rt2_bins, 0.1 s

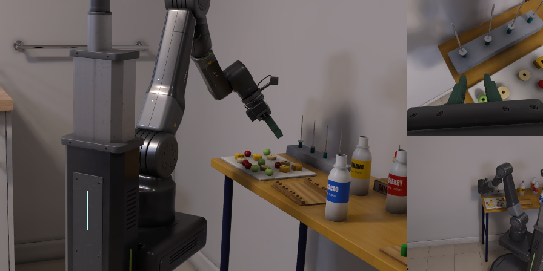R 573 -171 900, 24 -57 -79, -91 -41 2, 31. Base. Camera -1405 -838 1352, 88 41 -22, 43 -90 4

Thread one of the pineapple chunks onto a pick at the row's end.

0 121 131 129 139 134 132 174 128 128 128
